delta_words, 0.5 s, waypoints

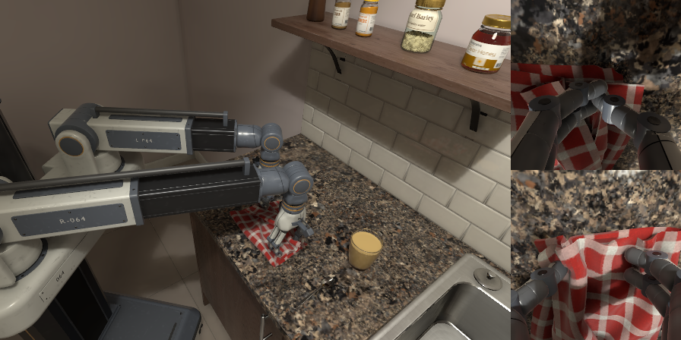R 108 725 588, -2 100 -1, -82 -2 -58, 56, tips 0 -37 145, 12 36 146, -12 36 147. L 51 713 755, -2 100 -1, 87 3 49, 0, tips 0 4 146, 12 3 145, -12 -5 148. Camera 744, 1 61 79, 100 -2 0

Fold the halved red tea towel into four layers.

R down 2 tipaway 0 open 1t500498501i500500500m500501500 L right 19 up 10 away 10 tipaway 0t500488494i500505497m500511495
